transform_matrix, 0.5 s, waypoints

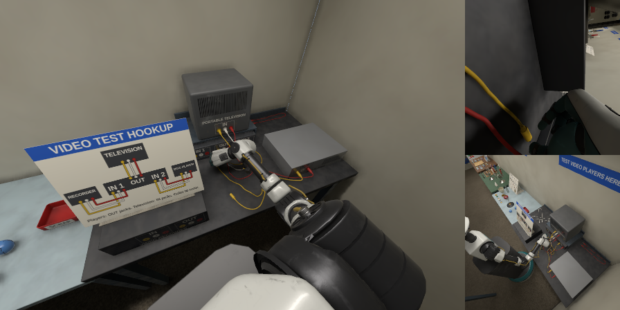R 550 -332 34, 66 -10 -74, 14 99 0, 10, tips 15 29 125, 15 64 125, 6 44 74, -10 40 66, -21 39 59. Base. Head -38 45. Camera 67 -55 669, 53 -43 -73, -62 -79 1
matrix: -0.736 0.144 0.662 0.550 0.107 0.990 -0.097 -0.332 -0.669 0.000 -0.743 0.034; gripper: 0.010; thumb: 0.015 0.029 0.125; index: 0.015 0.064 0.125; middle: 0.006 0.044 0.074; ring: -0.010 0.040 0.066; little: -0.021 0.039 0.059
base: 0.000 0.000 0.000
head: -0.667 0.790

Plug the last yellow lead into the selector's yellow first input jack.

matrix: -0.732 0.136 0.668 0.554 0.102 0.991 -0.090 -0.334 -0.674 0.002 -0.739 0.013; thumb: 0.015 0.029 0.124; middle: 0.007 0.044 0.074; ring: -0.010 0.041 0.066; little: -0.021 0.039 0.060
base: 0.000 0.000 -0.001
head: -0.657 0.792
